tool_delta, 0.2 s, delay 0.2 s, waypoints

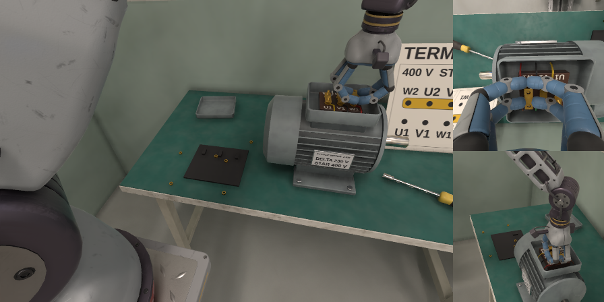R 270 303 474, 0 100 0, -97 0 25, 0, tips 18 -8 130, 18 5 130, -18 12 130, -18 -12 130. Base. Camera 535, -5 68 73, 100 7 0

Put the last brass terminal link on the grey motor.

R500500503499500501501t500502499i500497499m500496498r500504498 B499500500
